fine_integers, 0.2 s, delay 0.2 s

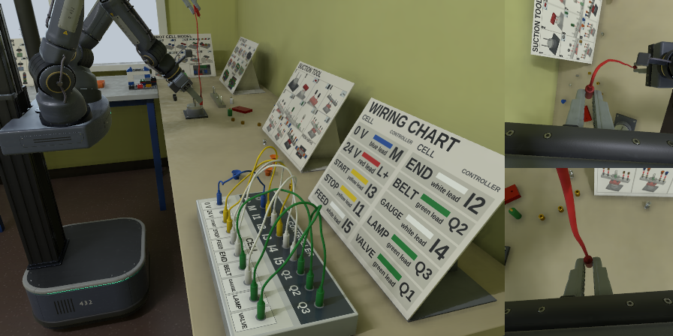R 513 -130 929, 63 12 -77, 17 -99 -1, 11. L 529 -72 1233, 50 -20 -84, -86 -9 -49, 10. Base. Camera 380 -1473 1267, 22 88 -42, 97 -25 0
51315,-12970,92929,-28829,-2414,-10374,1052,52879,-7159,123255,-20288,19643,-7616,1032,0,0,0

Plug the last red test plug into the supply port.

51132,-13036,93322,-28829,-2421,-10370,0,53253,-7068,122403,-20411,19749,-7717,0,-2,15,0
